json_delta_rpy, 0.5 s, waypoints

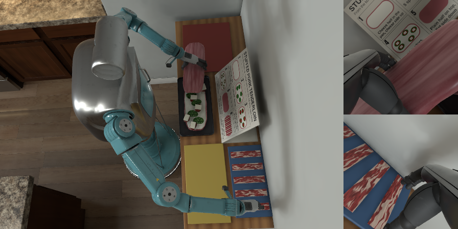R 521 -543 917, 0 0 -100, 100 -7 0, 96, tips 15 -13 123, 21 106 124, 4 106 125. L 385 241 925, 18 -6 -98, -95 24 -18, 96, tips 16 20 118, 22 -111 121, 2 -107 122. Base. Camera 288 -636 2367, -4 39 -92, 99 -11 -9

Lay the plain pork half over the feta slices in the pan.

{"right": {"position": {"x": -0.5, "y": -0.2, "z": 0.1}, "thumb": {"thumb_x": 0.1, "thumb_y": 0.2, "thumb_z": 0.1}, "index": {"index_x": 0.1, "index_y": -0.8, "index_z": -0.1}, "middle": {"middle_x": 0.3, "middle_y": -0.8, "middle_z": 0.4}}, "left": {"position": {"x": -5.0, "y": 105.5, "z": -6.4}, "rotation": {"roll": -0.4, "pitch": -1.6, "yaw": 3.4}, "thumb": {"thumb_x": -1.3, "thumb_y": -3.9, "thumb_z": 2.1}, "index": {"index_x": 0.4, "index_y": 3.3, "index_z": 1.3}, "middle": {"middle_x": 0.2, "middle_y": 13.0, "middle_z": 0.7}}, "base": {"forward": -0.1, "left": -0.1, "turn_left": 0.0}}
